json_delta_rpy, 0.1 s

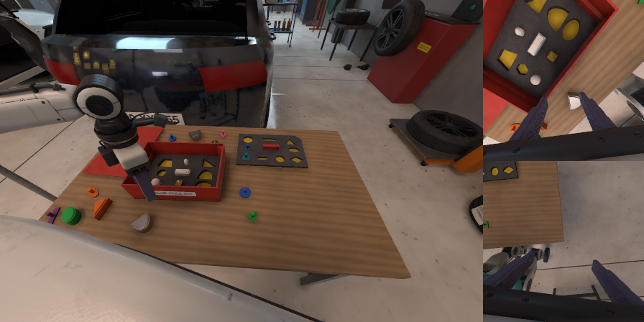R 336 -380 333, 0 0 -100, 0 -100 0, 128. L 299 357 119, -13 8 -99, -49 -87 -1, 70. Base. Head 17 49. Camera 144 23 519, 62 19 -76, 30 -96 0

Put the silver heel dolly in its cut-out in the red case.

{"left": {"position": {"x": -17.8, "y": -0.3, "z": -11.8}, "rotation": {"roll": 0.7, "pitch": 0.9, "yaw": 0.0}}}
